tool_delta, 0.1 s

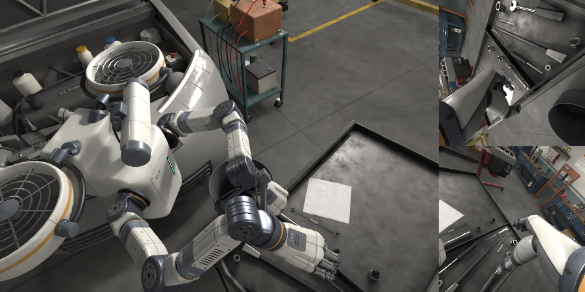R 110 631 206, 10 99 6, 96 -8 -26, 96, tips 15 -12 123, 21 106 124, 4 106 125, -13 107 122, -28 104 102. L 59 753 400, 6 85 53, -67 -35 65, 22, tips 15 -21 125, 15 -72 125, 6 -44 75, -10 -40 66, -22 -39 60. Camera 1744, -9 76 64, 99 12 0

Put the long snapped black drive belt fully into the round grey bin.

R493505496499500500500 L534475514498493507500t500500500i500500500m500500500r500500500l500500500
